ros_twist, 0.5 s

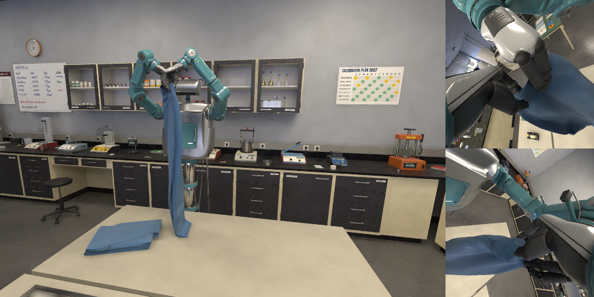R 412 22 896, 23 22 -95, -50 86 8, 1, tips 15 36 125, 22 52 126, 5 53 127. L 465 51 898, 16 1 -99, -50 87 -7, 1, tips 14 -34 124, 23 -49 125, 8 -51 127. Base. Camera 1595 531 778, -97 -16 -18, -16 99 1

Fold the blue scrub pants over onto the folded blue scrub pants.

right_twist: {linear: {x: 0.030, y: 0.003, z: 0.001}, angular: {x: 0.01, y: -0.05, z: 0.14}}
right_gripper: {position: 0.000}
right_thumb: {thumb_x: 0.000, thumb_y: 0.000, thumb_z: 0.000}
right_index: {index_x: 0.000, index_y: 0.000, index_z: 0.000}
right_middle: {middle_x: 0.000, middle_y: 0.000, middle_z: 0.000}
left_twist: {linear: {x: 0.025, y: 0.010, z: 0.003}, angular: {x: 0.03, y: -0.03, z: 0.13}}
left_gripper: {position: 0.000}
left_thumb: {thumb_x: 0.000, thumb_y: 0.000, thumb_z: 0.000}
left_index: {index_x: 0.000, index_y: 0.000, index_z: 0.000}
left_middle: {middle_x: 0.000, middle_y: 0.000, middle_z: 0.000}
cmd_vel: {linear: {x: 0.000, y: 0.000}, angular: {z: 0.000}}
